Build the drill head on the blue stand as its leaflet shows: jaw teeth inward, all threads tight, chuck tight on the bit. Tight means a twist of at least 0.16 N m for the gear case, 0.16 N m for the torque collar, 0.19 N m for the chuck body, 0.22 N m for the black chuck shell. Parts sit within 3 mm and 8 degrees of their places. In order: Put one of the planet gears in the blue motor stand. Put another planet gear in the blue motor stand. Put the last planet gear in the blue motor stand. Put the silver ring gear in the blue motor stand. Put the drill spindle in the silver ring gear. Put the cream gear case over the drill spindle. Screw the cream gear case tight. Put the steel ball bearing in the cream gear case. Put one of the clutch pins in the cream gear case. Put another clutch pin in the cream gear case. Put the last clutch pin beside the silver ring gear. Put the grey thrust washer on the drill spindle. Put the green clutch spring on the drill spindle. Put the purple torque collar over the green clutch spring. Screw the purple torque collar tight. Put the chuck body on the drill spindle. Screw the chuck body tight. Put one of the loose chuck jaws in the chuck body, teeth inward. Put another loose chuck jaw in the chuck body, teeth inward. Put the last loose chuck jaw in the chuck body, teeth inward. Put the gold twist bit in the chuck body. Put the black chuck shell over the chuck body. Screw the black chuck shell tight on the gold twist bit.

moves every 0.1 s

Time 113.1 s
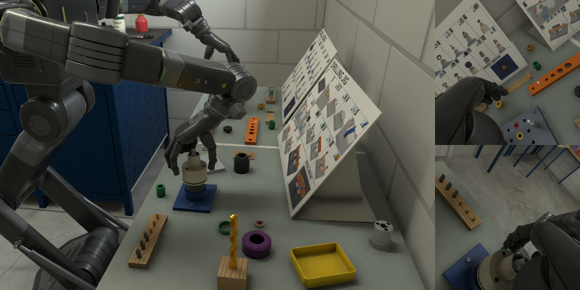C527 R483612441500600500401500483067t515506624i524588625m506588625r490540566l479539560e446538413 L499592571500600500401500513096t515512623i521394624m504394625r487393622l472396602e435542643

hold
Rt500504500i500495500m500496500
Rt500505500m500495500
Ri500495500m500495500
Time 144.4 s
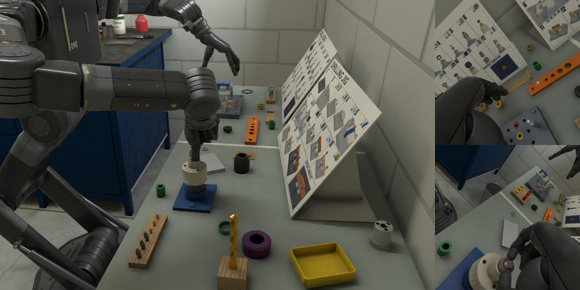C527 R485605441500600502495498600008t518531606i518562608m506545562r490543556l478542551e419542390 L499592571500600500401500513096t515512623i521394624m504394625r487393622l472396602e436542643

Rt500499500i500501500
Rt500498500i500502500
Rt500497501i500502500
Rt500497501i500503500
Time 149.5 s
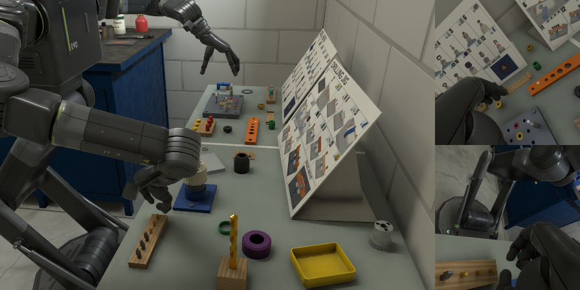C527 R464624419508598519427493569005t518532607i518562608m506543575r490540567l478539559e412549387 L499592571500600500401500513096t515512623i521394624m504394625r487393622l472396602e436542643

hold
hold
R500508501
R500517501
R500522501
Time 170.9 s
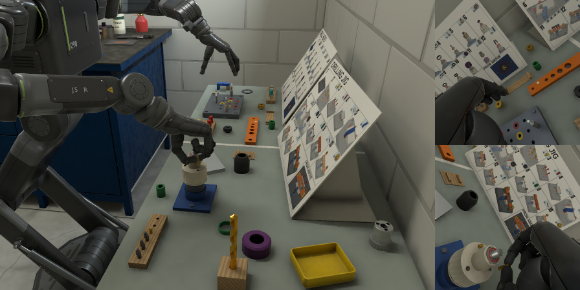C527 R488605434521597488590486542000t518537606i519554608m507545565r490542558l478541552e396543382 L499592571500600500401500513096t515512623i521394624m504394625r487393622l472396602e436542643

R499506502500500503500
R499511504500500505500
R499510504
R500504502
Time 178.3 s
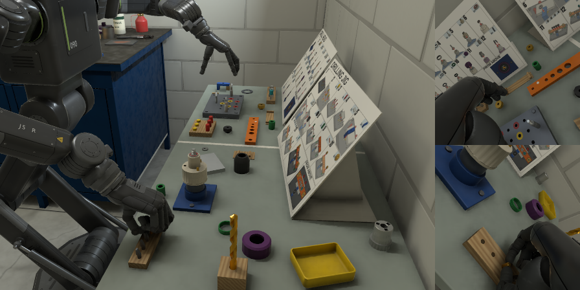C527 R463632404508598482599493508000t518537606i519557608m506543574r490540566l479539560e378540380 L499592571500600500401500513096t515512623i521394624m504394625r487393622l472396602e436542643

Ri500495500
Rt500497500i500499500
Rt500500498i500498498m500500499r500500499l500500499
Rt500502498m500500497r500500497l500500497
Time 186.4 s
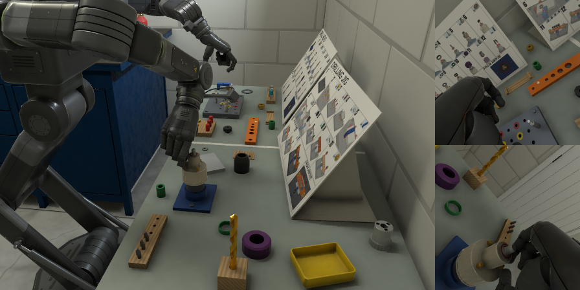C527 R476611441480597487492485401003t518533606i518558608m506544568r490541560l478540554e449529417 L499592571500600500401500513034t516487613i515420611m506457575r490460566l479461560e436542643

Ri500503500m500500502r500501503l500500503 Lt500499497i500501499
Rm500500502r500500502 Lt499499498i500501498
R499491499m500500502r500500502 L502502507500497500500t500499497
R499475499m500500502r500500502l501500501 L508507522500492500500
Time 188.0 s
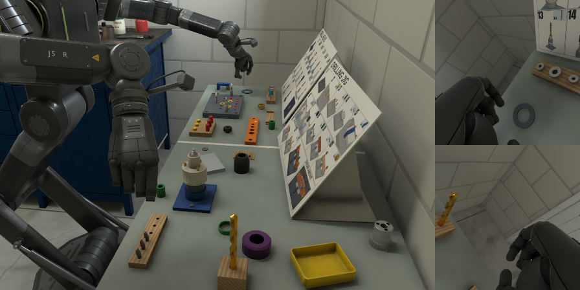C527 R467592382499600499526499404005t517532606i518561608m506544574r490540566l479539560e388528380 L527617636499600499448499415033t516486608i515420610m506457575r490460566l479461560e441550639

R495498467 L508525518501489499500
R498498484500499499500 L503514508501495499500
hold
L500500500
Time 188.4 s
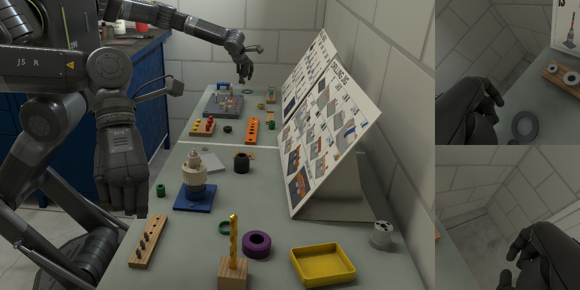C527 R466592373500600500530500404005t517532606i518561608m506544574r490540566l479539560e382531380 L529624641500600500457500410033t516486608i515420610m506457575r490460566l479461560e444553635

hold
hold
hold
L500499499
R500499501 L500499497
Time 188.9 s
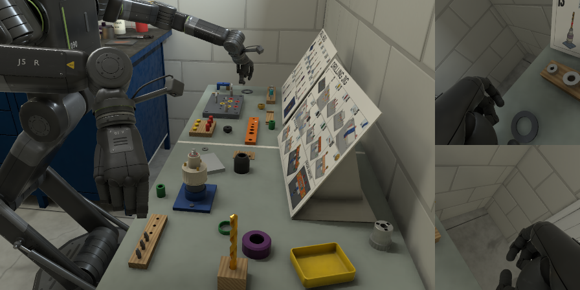C527 R466592373500600500529500404005t517532606i518561608m506544574r490540566l479539560e382531380 L529624640500600500457500410033t516486608i515420610m506457575r490460566l479461560e444553635

hold
hold
hold
L500512502
L501523504
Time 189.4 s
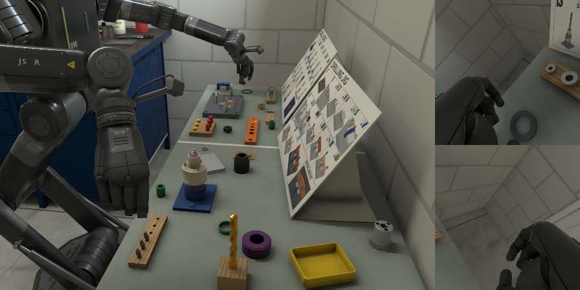C527 R466592374500600500529500404005t517532606i518561608m506544574r490540566l479539560e382531380 L530625640500600500457500410033t516486608i515420610m506457575r490460566l479461560e444554635

L500529503
L501523501
L500514500
hold
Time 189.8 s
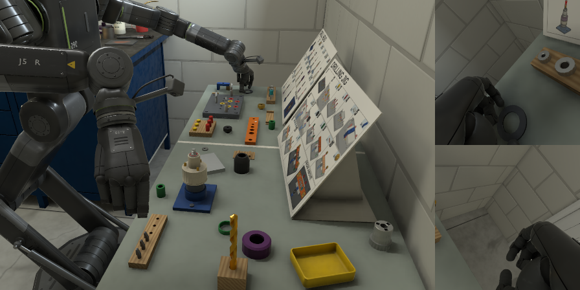C527 R466592374500600500529500404005t517532606i518561608m506544574r490540566l479539560e382531380 L530635641500600500457500410033t516486608i515420610m506457575r490460566l479461560e446558632

hold
hold
L499500501
hold
L499501500
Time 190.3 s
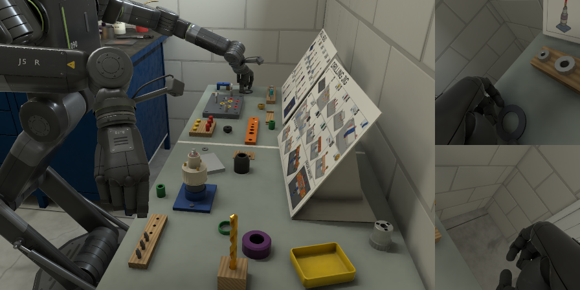C527 R466592374500600500529500404005t517532606i518561608m506544574r490540566l479539560e382531380 L530635641500600500457500410033t516486608i515420609m506457575r490460566l479461560e446558632

L500501500
hold
L500501500t500500501
Li500500501
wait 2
Lt501495498i501505498
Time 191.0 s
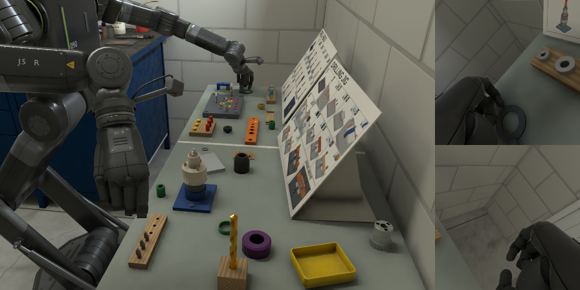C527 R466592374500600500529500404005t517532606i518561608m506544574r490540566l479539560e382531380 L530635641500600500457500410032t515486609i515420610m506457575r490460566l479461560e446558632

hold
hold
Lt500499499i500500499
Lt500497499i500502499m500500498r500500499l500500498
Lt500496499i500503499m500500497r500500497l501500497
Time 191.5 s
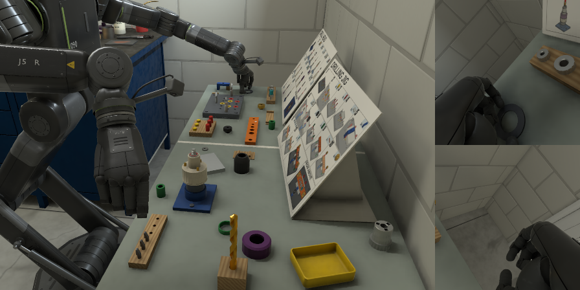C527 R466592374500600500529500404005t517532606i518561608m506544574r490540566l479539560e382531380 L530636641500600500457500410028t516483607i516424607m506457573r490460565l478461559e446558632

Lt500495499i500504499m500500497
L499497500m500500497r500500497l501499497
L499486500t500496499m500500497r500500497
L499472499500502500500m500500497l500500498
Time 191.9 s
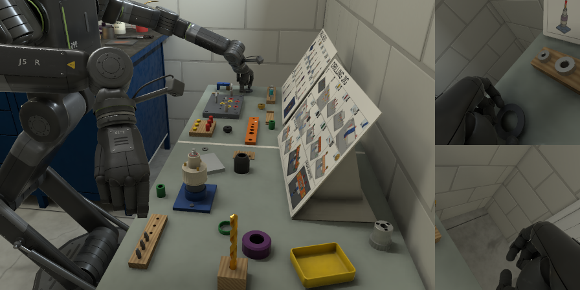C527 R466592374500600500529500404005t517532606i518561608m506544574r490540566l479539560e382531380 L530633641500600500456500410027t516482607i516423607m506457569r490460561l479460555e446558632

L498459489500506500500m500500497r500500497l500500498
L495454475500509500500
L491460457499512500500i501505499m500500497r500499498l500499498
R500500500 L487469444499514500500
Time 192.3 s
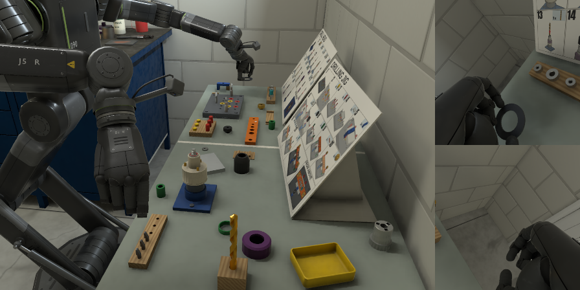C527 R466592374500600500529500404005t517532606i518561608m506544574r490540566l479539560e382531380 L528617630501600500446500416027t516482607i516423608m506457566r490459559l478460553e442552637

L485481435500516501500e500493502
L485487433500517501500m500499499r500499499l500499499
L485491431500518501500
L485492431499518500500
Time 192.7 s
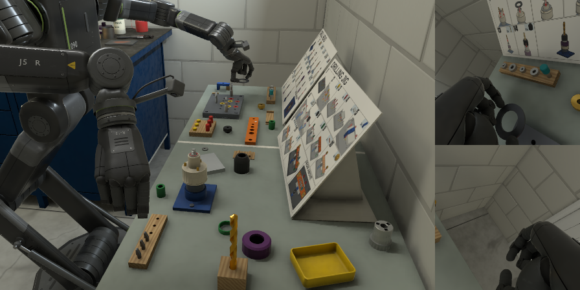C527 R466592374500600500529500404005t517532606i518561608m506544574r490540566l479539560e382531380 L522612604500600500428500430028t516482607i516423608m506456565r490458558l478459552e443550637

L485492431499519500500
L485491432499519500500e516503486
L485491432500520501500e519502483
L485491432500521500500e521503480
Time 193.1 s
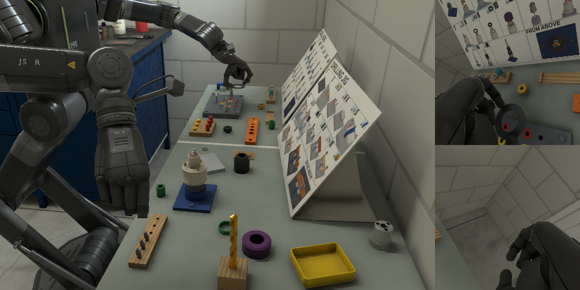C527 R466592374500600500529500404005t517532606i518561608m506544574r490540566l479539560e382531380 L516609578500600500413500451028t516482607i516423608m506456565r490458558l478459552e448552632

L485492433500521500500e521506478
L485492433499521500500e522506475
L485492433499521501500e523505472
L484492432499522501500e523505469
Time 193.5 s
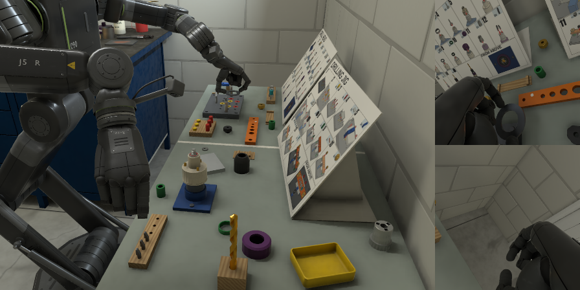C527 R466592373500600500529500404005t517532606i518561608m506544574r490540566l479539560e382531380 L510607552500600500403500477028t516482607i516423608m506456565r490458558l478459552e457554622

L484491433500522500500e523505466
L484491432499522500500e523503463
L485492433499522500500e522502460
L485492433499521500500e521501457
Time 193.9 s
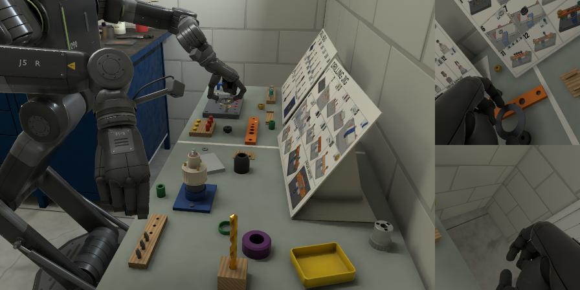C527 R466592373500600500529500404005t517532606i518561608m506544574r490540566l479539560e382531380 L504604525500600500400500507028t516482607i516423608m506456565r490458558l478459552e466556608

L485491433500521500500e519500455
L484491434500521500500e517499453
L484490433499521500500e514498451
L485491433499520500500e512497450
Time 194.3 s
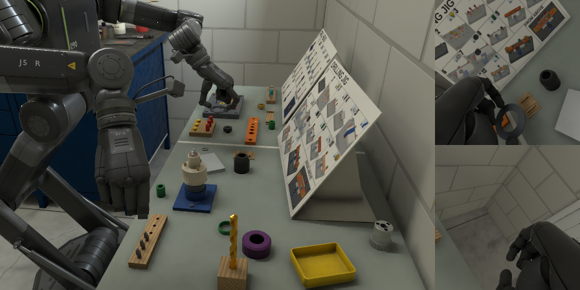C527 R466592373500600500529500404005t517532606i518561608m506544574r490540566l479539560e382531380 L498600499499600500406500533028t516482607i516423608m506456565r490458558l478459552e472555590

L485491433499519500500e509496447
L484491434499518499500e506495446
L484490434499517499500e502494445
L484491433499517500500e498494443
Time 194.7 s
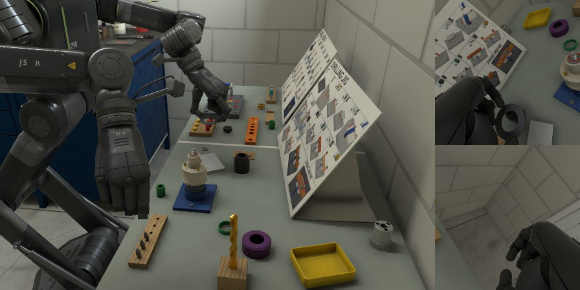C527 R466592373500600500529500404005t517532606i518561608m506544574r490540566l479539560e383531380 L492597473500600500417500555028t516482607i516423608m506456565r490458558l478459552e475553569

L485491434499516500500e496488443
L485492435499515500500e493482443
L486496440499512499500e490484448
L488501448499510499500
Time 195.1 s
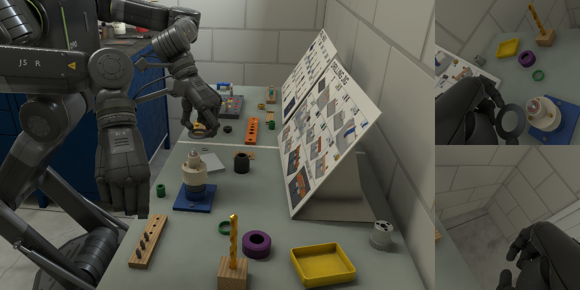C527 R466592373500600500529500404005t517532606i518561608m506544574r490540566l479539560e383530380 L486596448499600500429500570028t516482607i516423608m506456565r490458558l478459552e472548548

L492512466499507499500
L495518483499504500500
L499515497
hold
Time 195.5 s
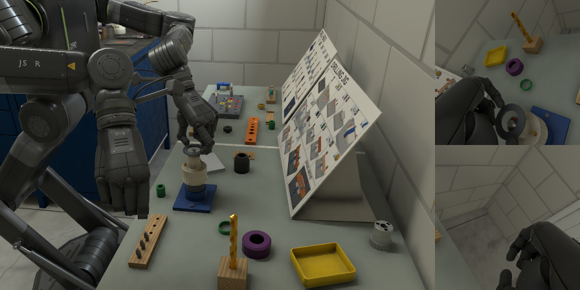C527 R466592373500600500529500404005t517532606i518561608m506544574r490540566l479539560e383531380 L485601441499600500432500574028t516482607i516423608m506456565r490458558l478459552e469550540

hold
hold
hold
L499499501
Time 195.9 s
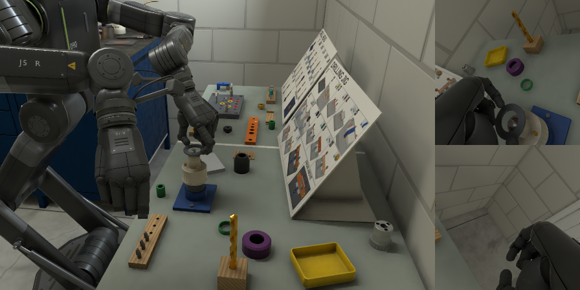C527 R466592373500600500529500404005t517532606i518561608m506544574r490540566l479539560e383531380 L485601441500600499432500573028t516482607i516423608m506456565r490458558l478459552e469551540

hold
L499499502
hold
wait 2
L498503503500501500500
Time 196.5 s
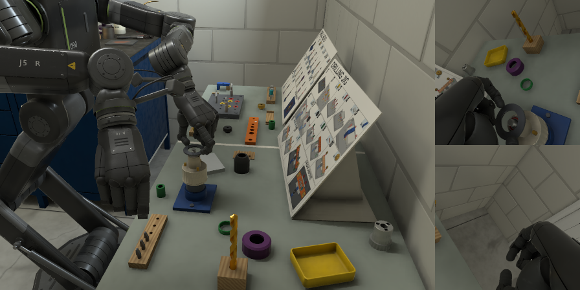C527 R466592373500600500529500404005t517532606i518561608m506544574r490540566l479539560e383531380 L485601441500600499432500573028t516482607i516423608m506456565r490458558l478459552e469551540

L498507503
L498507503
L499503502
hold
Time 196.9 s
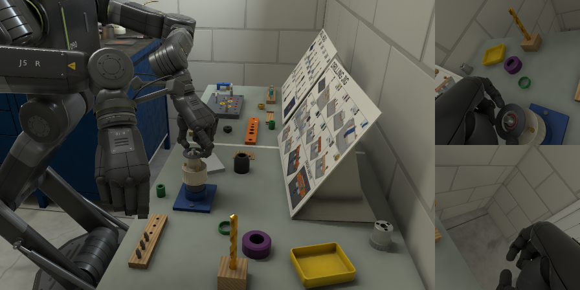C527 R466592373500600500529500404005t517532606i518561608m506544574r490540566l479539560e383531380 L484604442500600499433500574028t516482607i516423608m506456565r490458558l478459552e469552541

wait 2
L499499501
L499500501
L500501501
L500501501
